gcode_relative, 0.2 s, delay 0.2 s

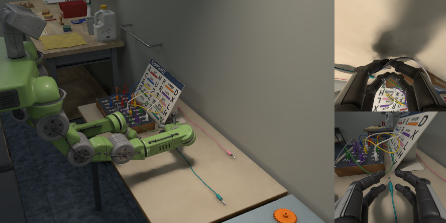R 662 46 75, 11 92 -37, 99 -11 0, 20, tips 18 -18 147, 18 18 147, -18 19 147, -18 -18 147. L 478 38 37, 46 39 -80, -64 77 0, 0, tips 18 4 144, 18 -8 144, -18 -5 149, -18 7 149. Base. Camera -60 -1360 1051, 40 78 -49, 89 -45 1

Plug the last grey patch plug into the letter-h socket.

T2 G91 G1 X0.0 Y0.0 Z0.0 A0.0 B0.0 C0.0 S13.6
T2 M100 (thumb) 0.0 18.1 5.6
T2 M100 (index) 0.0 -15.7 7.5
T2 M100 (middle) 0.0 -15.4 0.1
T2 M100 (ring) 0.0 14.4 0.3
